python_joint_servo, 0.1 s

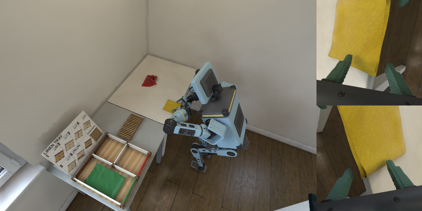R joints 123 32 -97 138 43 -90 16, 452 -77 810, 62 12 -78, 78 0 62, 69. L joints 137 30 -112 139 -138 72 27, 446 54 806, 59 -26 -76, -79 0 -61, 68. Torso joints 279. Base. Camera 174 1105 2191, 26 -59 -77, -89 -45 4
right.servo_j([2.142, 0.562, -1.699, 2.415, 0.759, -1.576, 0.273])
right.gripper.move(0.069)
left.servo_j([2.389, 0.519, -1.961, 2.423, -2.408, 1.265, 0.467])
left.gripper.move(0.068)
torso.move(0.279)
base.move(0.000, 0.000, 0.000)

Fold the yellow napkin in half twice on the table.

right.servo_j([2.133, 0.569, -1.712, 2.395, 0.724, -1.557, 0.257])
left.servo_j([2.375, 0.522, -1.972, 2.404, -2.455, 1.261, 0.459])
left.gripper.move(0.071)
